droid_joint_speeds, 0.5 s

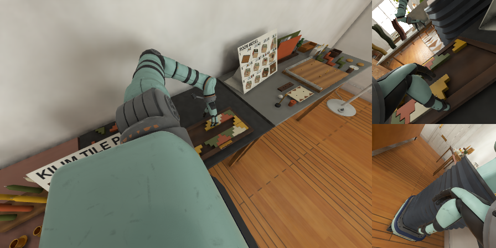R joints 51 64 -78 115 128 -95 -83, 253 -232 65, 0 0 -100, -98 22 0, 65, tips 13 1 105, 18 78 105, 3 78 105. L joints 22 83 -52 90 -73 72 70, 311 410 57, -18 0 -98, -12 99 2, 65, tips 13 0 105, 18 -78 106, 3 -78 106. Torso joints 317. Base. Head 66 54. Camera 51 67 635, 19 54 -82, 91 -41 -5

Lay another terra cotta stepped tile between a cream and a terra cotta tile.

[0.00, 0.00, 0.00, -0.01, 0.01, 0.00, -0.01, 0.20, 0.000, 0.000, 0.000, 0.000, 0.000, 0.000, 0.000, 0.000, 0.000, -1.02, 0.53, 0.41, 0.23, 1.10, -0.71, -0.69, 0.19, 0.000, -0.002, 0.000, 0.000, 0.000, 0.000, 0.000, 0.000, 0.000, 0.000, 0.000, 0.000, 0.000, 0.00, 0.00]
